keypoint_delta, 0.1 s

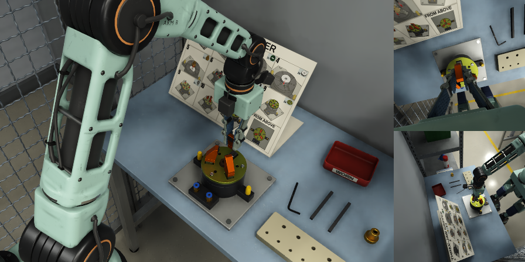R 95 713 619, 0 100 0, 74 0 -68, 17. Base. Camera 867, 0 74 67, 100 -1 0

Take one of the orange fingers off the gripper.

R494491523512500489488500511 B500500500
